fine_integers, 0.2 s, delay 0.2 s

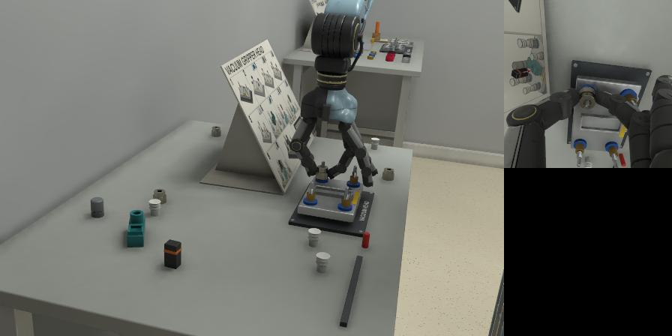R 364 32 63, 0 0 -100, -98 -21 0, 19, tips 0 -23 175, 30 103 173, 0 19 177, -30 96 175. Base. Camera 50 1141 488, 37 -86 -35, -91 -41 5
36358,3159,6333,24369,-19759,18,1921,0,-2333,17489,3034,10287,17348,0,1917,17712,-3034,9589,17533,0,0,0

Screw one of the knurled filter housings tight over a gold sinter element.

36337,3297,6323,25575,-18240,9,2095,0,-2437,17492,3034,10487,17248,0,2070,17745,-3034,9689,17533,5,0,-1
